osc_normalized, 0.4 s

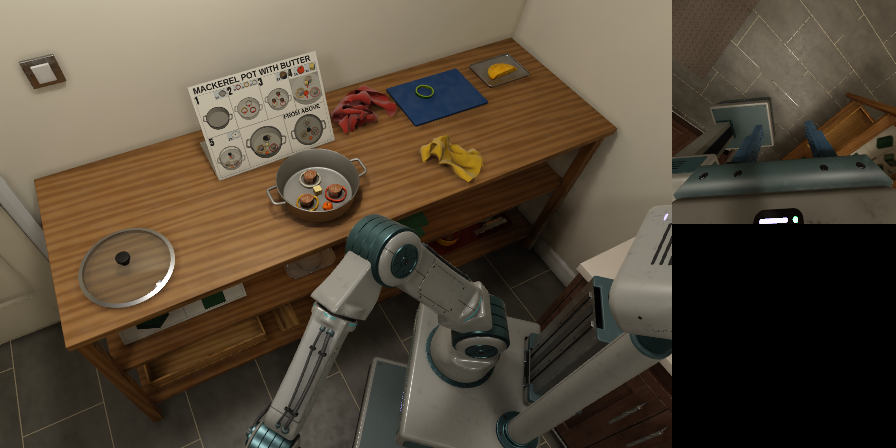R 387 355 159, 0 0 -100, 100 0 0, 59. Base. Camera 279 495 1207, 11 -57 -81, -97 -24 3

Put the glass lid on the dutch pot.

[0.000, 0.000, 0.000, 0.000, 0.000, 0.000, -0.08, 0.373, 0.002, 0.020]
